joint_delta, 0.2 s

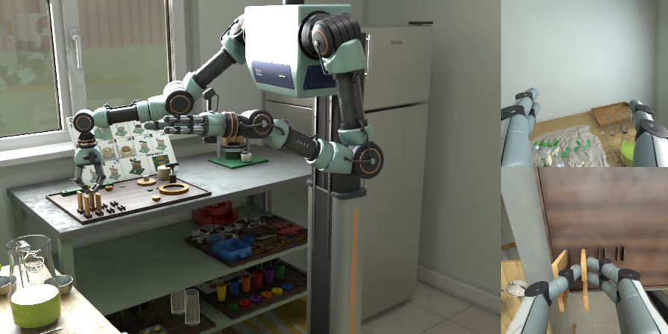R joints 39 23 42 18 -84 153, 573 -461 85, -1 0 -100, -99 -17 1, 5, tips 0 -12 146, 12 10 147, -12 10 147. L joints -15 8 132 -3 -23 91, 548 250 419, 100 -2 9, -1 -98 -18, 126, tips 0 75 145, 12 -74 147, -12 -74 147. Torso joints 897. Base. Camera 933 1435 650, -44 -86 -26, -89 46 -1

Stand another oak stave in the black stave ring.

R500500500500500500495t500521489i500483492m500484492 B500500500
